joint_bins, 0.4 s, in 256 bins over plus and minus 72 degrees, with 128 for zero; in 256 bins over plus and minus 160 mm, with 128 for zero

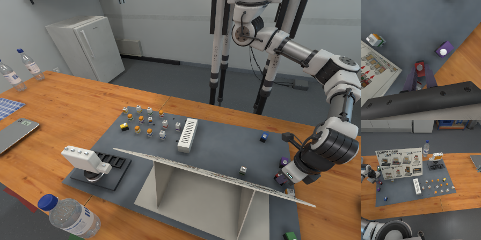R joints -76 76 90 90 -86 -93 111, 697 240 38, -10 -15 -98, -81 58 -1, 20. Torso joints 612. Base. Camera 1060 67 591, -63 -34 -70, -40 91 -8

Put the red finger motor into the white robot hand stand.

128 132 124 138 123 125 113 1 127 128 128 128
